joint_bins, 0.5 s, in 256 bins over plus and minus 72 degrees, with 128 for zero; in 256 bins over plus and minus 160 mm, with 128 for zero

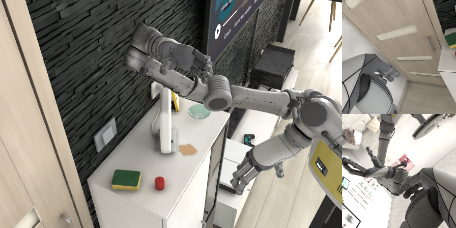R joints 96 31 2 30 -54 107 30, 649 -116 507, 25 95 17, -95 27 -13, 89, tips 10 -1 134, 25 104 135, 6 104 135, -11 104 131. L joints 124 63 -73 97 -83 94 -117, 519 98 310, 0 0 -100, -100 0 0, 104, tips 9 10 133, 25 -112 135, 6 -113 135, -11 -113 131. Torso joints 805. Camera 878 534 987, -21 -72 -66, -96 29 0

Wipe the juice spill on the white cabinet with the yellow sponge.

135 135 88 122 86 127 77 218 128 128 128 128 128 128 128 128 128 128 128 128 128 128 128 128 128 128 128 255 128 128 128 128 128 128 128 128 128 128 128 128 128
